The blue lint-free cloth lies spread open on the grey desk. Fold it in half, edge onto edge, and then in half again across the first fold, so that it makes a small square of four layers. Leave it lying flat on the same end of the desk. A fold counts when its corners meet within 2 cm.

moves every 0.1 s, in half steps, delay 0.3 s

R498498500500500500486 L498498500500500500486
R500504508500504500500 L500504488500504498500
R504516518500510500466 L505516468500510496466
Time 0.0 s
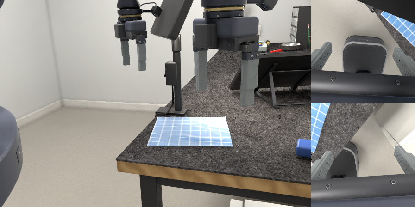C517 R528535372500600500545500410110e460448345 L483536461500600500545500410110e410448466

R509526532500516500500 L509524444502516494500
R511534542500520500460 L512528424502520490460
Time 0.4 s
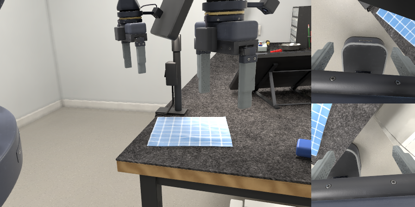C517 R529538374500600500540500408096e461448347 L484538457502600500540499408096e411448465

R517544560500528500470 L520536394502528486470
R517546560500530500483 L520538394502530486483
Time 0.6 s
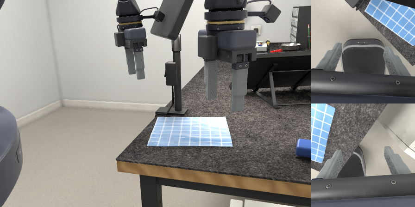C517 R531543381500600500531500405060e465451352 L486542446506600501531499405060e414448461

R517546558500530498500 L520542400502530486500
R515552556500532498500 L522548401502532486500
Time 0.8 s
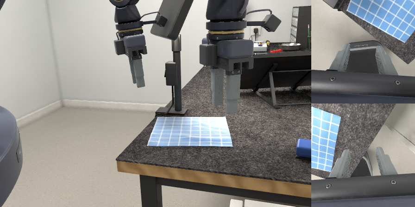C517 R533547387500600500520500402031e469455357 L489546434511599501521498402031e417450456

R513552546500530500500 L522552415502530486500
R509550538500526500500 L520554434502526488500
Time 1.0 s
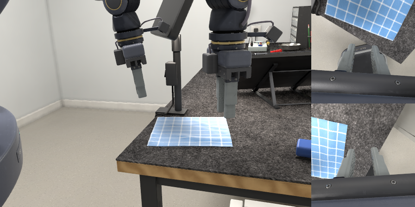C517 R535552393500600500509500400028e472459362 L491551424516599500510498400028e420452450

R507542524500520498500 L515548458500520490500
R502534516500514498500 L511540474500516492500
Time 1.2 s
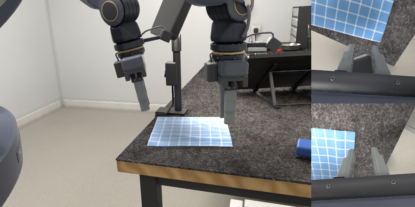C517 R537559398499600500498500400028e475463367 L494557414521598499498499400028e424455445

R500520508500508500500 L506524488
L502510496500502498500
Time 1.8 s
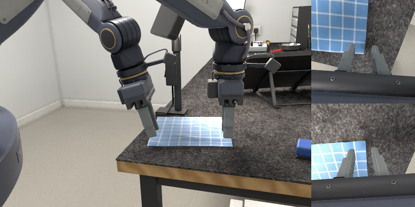C517 R538566402500600499486499401028e478468371 L497566407525597496487500401028e429460440

L496498502
R496496500 L496496502
L496496502
hold
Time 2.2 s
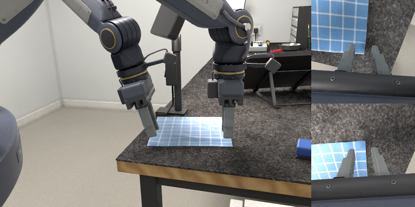C517 R538566402500600500487499401028e478468371 L497566407525597496487500401028e429460440

hold
R496500502 L498502500
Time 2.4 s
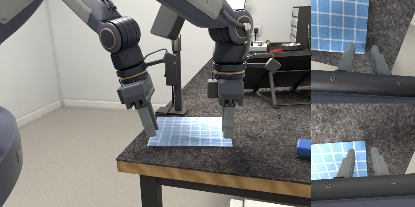C517 R538566402500600500487499401028e478468371 L497566407525597496487500401028e429460440

R498514500 L498514498
R498528498 L500528496
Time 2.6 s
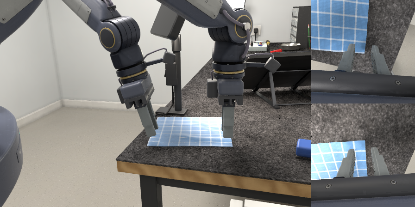C517 R538566402500600500487499401028e478467371 L496565407525597496487500401028e429459441

R498532498 L500532498
R498526500500500498493 L498526500500500500493
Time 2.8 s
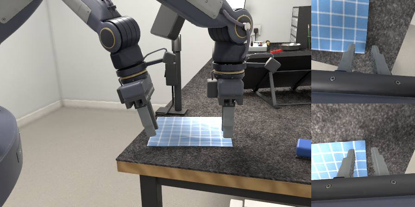C517 R538566402500600500487500401028e478468371 L496566407525597496487500401028e429460440

R498518500 L498518502
R498510500500500500486 L498510502500500498486
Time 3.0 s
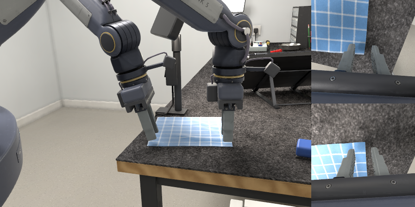C517 R538570402499600499487499401028e479470371 L497570407525597496487500401028e431462439

R498502504
R498500504500500500493 L498502504500500500480
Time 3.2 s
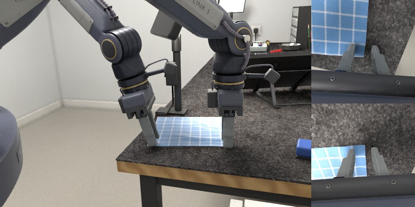C517 R538573402500600499487499401028e480471372 L496572407525597497487500401028e432463439

R498500506 L498502504
R498500506500500500495 L498502506500500500495
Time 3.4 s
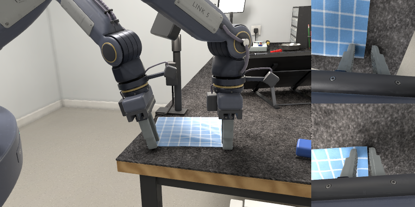C517 R538573402500600500487500401015e480471372 L497573407526596497487500401021e431463438

R500500508 L498502510
R500500510 L498502510
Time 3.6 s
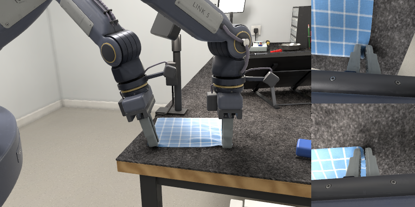C517 R538573402500600500487500401006e480471372 L497573407526597497487500401006e431463439

R498500512 L498502512
R498500510 L498502510
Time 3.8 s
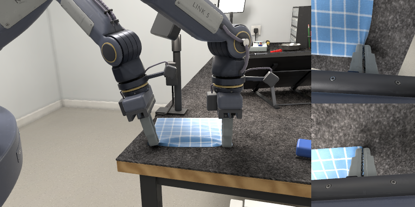C517 R538573403500600500487500401001e480471372 L497573408526596497487500401002e431463439

R498500508 L498502510
R498500506
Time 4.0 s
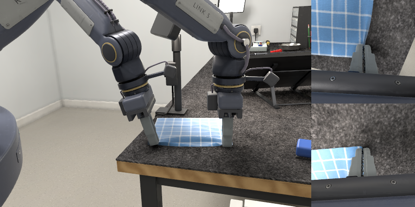C517 R538573403500600500487500401001e480472373 L497573409526596497487500401002e431463440

R498490502 L496492502
R496480494 L496480494
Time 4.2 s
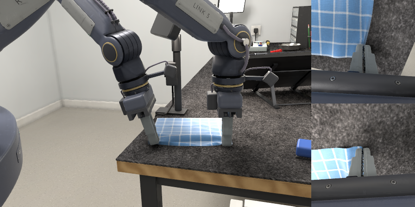C517 R538573404500600500487500401001e480472373 L497573409526596496487500401002e431463440

R493470476 L493470474
R491466454 L491468454
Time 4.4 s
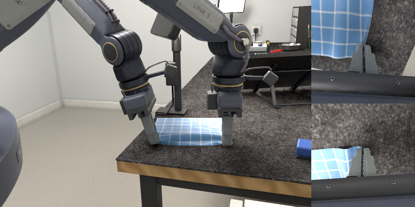C517 R538573404500600500487500401001e480472373 L497573410526596496487500401002e431463440

R488466428 L488468428
R486470412 L486472410
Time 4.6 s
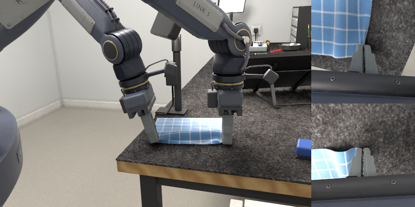C517 R538571404500600500487500401001e479469372 L497570409526597497487500401002e430461439

R486476404 L484478404
R486482414 L486484414
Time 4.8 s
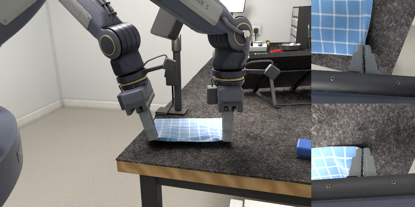C517 R538569400500600500487500401001e478468370 L496568405526597497487500401002e429461438

R491490448 L493490448
R496496482 L496496482
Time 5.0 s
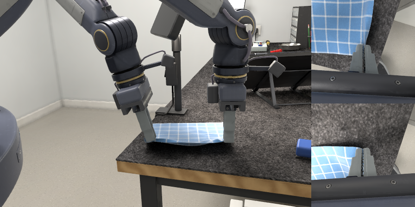C517 R536565388500600500487500401001e475462361 L495564393526597497487500401002e428460429

hold
hold
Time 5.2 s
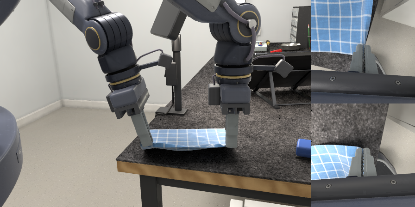C517 R535563379500600500487500401001e474460357 L493563384526597497487501401002e427461425

hold
hold
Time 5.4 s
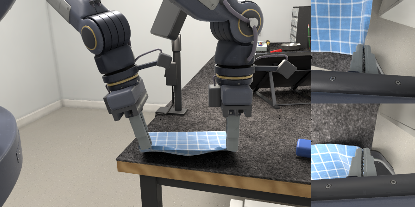C517 R535563379500600500487500401001e474460357 L493563384526597497487500401002e427461425

L498498502
hold
hold
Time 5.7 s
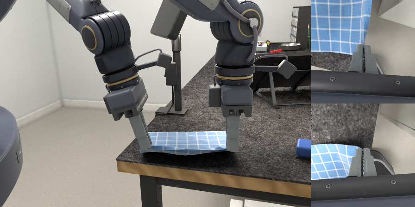C517 R535563379500600500487500401001e474460357 L493563384526597497487500401002e427461425

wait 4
R500490518 L498490516496500500500
R501482538 L501482534492500502500
R503478560 L503478556490500502500
R504482570 L504484566488500502500
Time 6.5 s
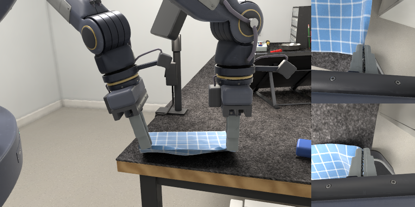C517 R535563379500600500487500401001e474460358 L493563384526597497487500401002e427461426

R504490578 L504490574488500500500
R506496582 L504496578488500500500
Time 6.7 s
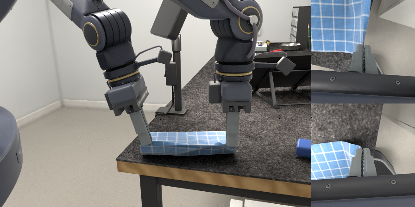C517 R535561384500600500487500401001e474460361 L494561388525597493487497401002e427459432

R506506582 L504504576490500502500
R506512584 L504512576490500502500
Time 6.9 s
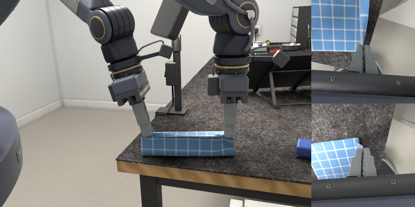C517 R536560391500600500487500401001e474462365 L495559396524596489487492401002e427458440

R506522580 L504524574492500502500
R504528572 L504530568494500500500
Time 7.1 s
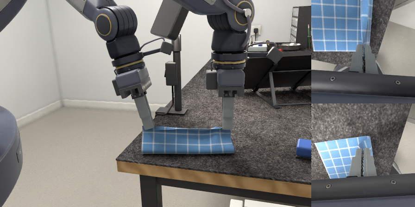C517 R537560400500600500487500401001e476464370 L495559404525596485487488402002e427458448

R503534560 L503534556496500500500
R503534546 L501534542
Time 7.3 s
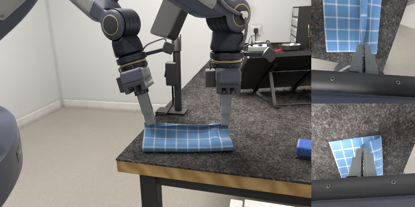C517 R538562409500600500487500401001e477469376 L496561412524596482487485402002e427459455

R501528528 L501530526
R498522518500500500514 L498524518500500500515
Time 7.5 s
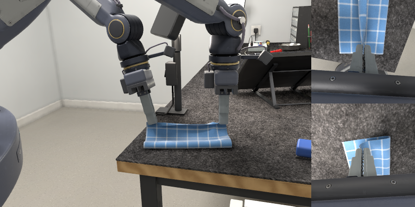C517 R538565416500600500487499401001e479473380 L496565419523595480487483402002e428461460

R498512510500500500511 L500512508500500500511
L498502504
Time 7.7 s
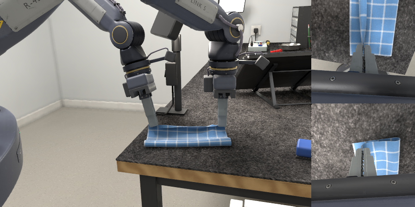C517 R539569420500600500487499401001e479476383 L497568423523595480487482402002e429463462

hold
R498498500500500498505 L498498502500500500508
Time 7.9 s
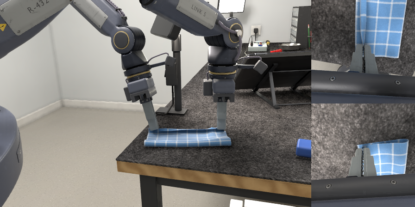C517 R539571422499600499487499401003e480478384 L497571424523595480487482402002e430464463

R500498504 L500498504
R500498508 L500500508
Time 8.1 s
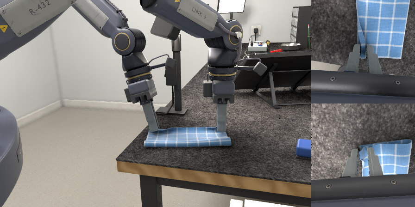C517 R539571422499600499487499401014e480478384 L497571424523595480487482402013e430464463

R500500512 L498502512
R500502516 L498504516
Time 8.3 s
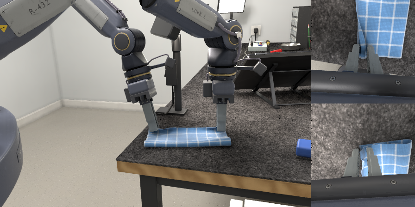C517 R539571422500600499487499401012e480478384 L497571425523595480487482402013e430464463

R502502520 L497504524e499508522
R502498518502500500503 L495498528e495504526
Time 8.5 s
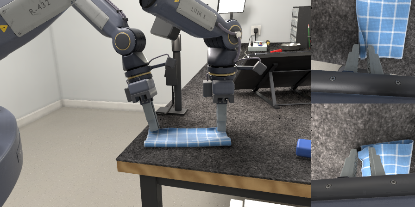C517 R539571423500600499487499401020e480478385 L497571426523595480487482402021e430464464

R500484512 L489484524e486492520
R500470504500498500500 L482468518502500498500e476480515
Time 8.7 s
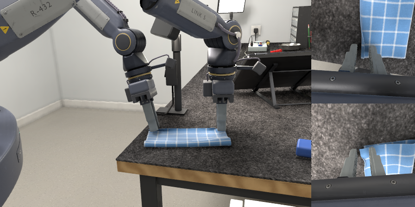C517 R539572425500600499487499401020e480480386 L497572427523595480487482402021e430465466

R498464498500488500500 L468460517504500498500e466466509
R498466494500476500505 L455454523506500498500e454456505
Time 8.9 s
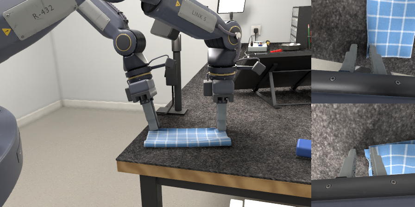C517 R540572427500600500487500401023e480480387 L497571431523595480487482402021e428464468

R498470488502460502500 L439452529508500498500e442446505
R498476484502448502500 L427452534510500498500e430444506
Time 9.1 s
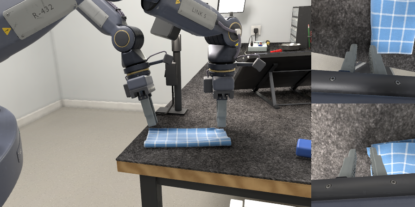C517 R540568427500600500488500401023e480479386 L495568432524595480487483402021e424460469

R498480480502444502500 L419452536510500498500e422446506
R496484480502444502504 L415456538510498500500e416452508
